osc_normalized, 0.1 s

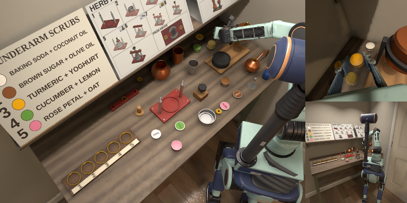R 625 342 97, 77 7 -64, 8 -100 0, 46. Base. Camera -572 421 1174, 51 14 -85, 26 -97 0

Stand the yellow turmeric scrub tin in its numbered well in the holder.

[-0.093, 0.021, 0.071, -0.001, 0.004, 0.083, 0.42, 0.000, 0.000, 0.000]
